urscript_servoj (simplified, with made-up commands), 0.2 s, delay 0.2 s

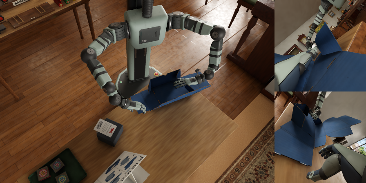R joints 108 49 56 81 23 -41 -108, 559 -203 822, 5 20 -98, 28 94 21, 61, tips 13 2 105, 17 76 105, 3 76 105, -11 77 102. L joints 110 35 7 93 -57 -37 -89, 449 138 777, 1 -55 -84, -2 84 -55, 25, tips 47 -87 63, 22 -121 81, 3 -129 85, -15 -122 82. Torso joints 604. Base. Camera 1161 -399 2017, -52 16 -84, 28 96 1
right: servoj([1.8796, 0.8555, 0.9703, 1.4180, 0.4052, -0.7192, -1.8904])
right: rq_move(61)
right: set_thumb([0.013, 0.002, 0.105])
right: set_index([0.017, 0.076, 0.105])
right: set_middle([0.003, 0.076, 0.105])
right: set_ring([-0.011, 0.077, 0.102])
left: servoj([1.9128, 0.6170, 0.1197, 1.6223, -0.9867, -0.6416, -1.5460])
left: rq_move(176)
left: set_thumb([0.047, -0.087, 0.063])
left: set_index([0.022, -0.121, 0.081])
left: set_middle([0.003, -0.129, 0.085])
left: set_ring([-0.015, -0.122, 0.082])
set_torso([0.604])
set_base([0.000, 0.000, 0.0000])

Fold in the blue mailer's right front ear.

right: set_middle([0.003, 0.076, 0.106])
right: set_ring([-0.010, 0.077, 0.102])
left: servoj([1.9866, 0.5790, 0.0650, 1.6713, -0.9364, -0.6037, -1.5607])
left: set_middle([0.003, -0.129, 0.086])
left: set_ring([-0.014, -0.122, 0.082])
set_base([0.000, 0.000, -0.0002])
